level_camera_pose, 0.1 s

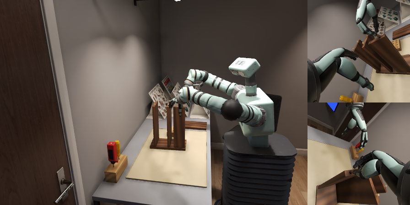R 174 460 1414, -7 100 -5, -84 -9 -54, 0, tips 12 35 103, 21 48 105, 5 45 104. L 116 471 1287, -14 96 24, 48 28 -83, 81, tips 13 10 103, 17 -89 104, 4 -90 105. Base. Camera 821, -1 31 95, 100 4 0
R544615604493600495416491446000t500500500i500500500m500500500 L529618572486596524548528417081t500500500i500500500m500500500 B500500500

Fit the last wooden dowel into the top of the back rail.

R544616604t501504499i499497499m500500499 L529618572486596524548528417080t500499500i500500501
